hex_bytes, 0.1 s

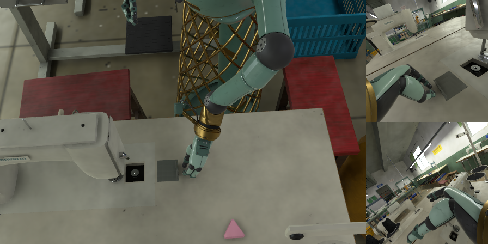R -87 586 606, 46 18 -87, -88 -1 -47, 81, tips 13 -10 103, 18 89 104, 3 89 105. L -50 969 426, -41 91 -1, -2 0 100, 0, tips 13 -30 104, 13 -49 105, 5 -36 63. Camera 983, -5 86 50, 100 6 0

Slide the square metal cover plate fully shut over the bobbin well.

8027FA8008008008000008008008008008008008008008008357F9824800800800FD5800800800800800800800800800
